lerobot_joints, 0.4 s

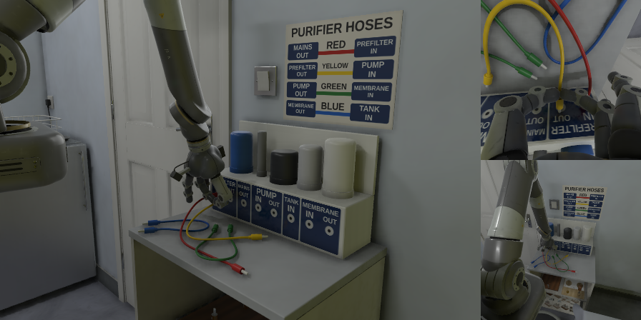R joints -13 40 0 123 -39 -3 -39, 569 121 59, 31 10 -94, -6 99 9, 0, tips 0 -14 158, 30 94 176, 0 8 161, -30 95 176. Torso joints 830. Camera 40 -728 394, 57 79 -21, 81 -59 0
{"j1.pos": -12.5, "j2.pos": 40.3, "j3.pos": -0.1, "j4.pos": 122.8, "j5.pos": -39.0, "j6.pos": -3.3, "j7.pos": -39.2, "grip.pos": 0, "thumb_x.pos": 0.0, "thumb_y.pos": -14.0, "thumb_z.pos": 157.8, "index_x.pos": 30.3, "index_y.pos": 94.1, "index_z.pos": 176.0, "middle_x.pos": 0.0, "middle_y.pos": 7.8, "middle_z.pos": 160.9, "ring_x.pos": -30.3, "ring_y.pos": 94.9, "ring_z.pos": 176.3, "t1.pos": 830.2}

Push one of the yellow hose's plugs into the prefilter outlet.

{"j1.pos": -13.3, "j2.pos": 39.2, "j3.pos": -0.9, "j4.pos": 124.5, "j5.pos": -38.5, "j6.pos": -4.0, "j7.pos": -39.0, "grip.pos": 0, "thumb_x.pos": 0.0, "thumb_y.pos": -9.9, "thumb_z.pos": 155.8, "index_x.pos": 30.3, "index_y.pos": 97.1, "index_z.pos": 175.0, "middle_x.pos": 0.0, "middle_y.pos": 1.8, "middle_z.pos": 156.9, "ring_x.pos": -30.3, "ring_y.pos": 96.6, "ring_z.pos": 175.4, "t1.pos": 830.2}
